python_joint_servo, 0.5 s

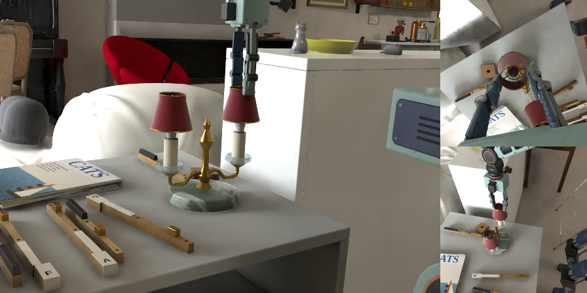R joints -26 45 -25 80 20 59 92, 598 107 250, -1 0 -100, -100 7 1, 51. Torso joints 430. Camera -404 650 384, 87 -43 -23, -43 -90 5
arm.servo_j([-0.457, 0.792, -0.430, 1.404, 0.352, 1.034, 1.598])
arm.gripper.move(0.051)
torso.move(0.430)

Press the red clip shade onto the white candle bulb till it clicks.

arm.servo_j([-0.453, 0.807, -0.424, 1.411, 0.358, 1.012, 1.594])
arm.gripper.move(0.048)
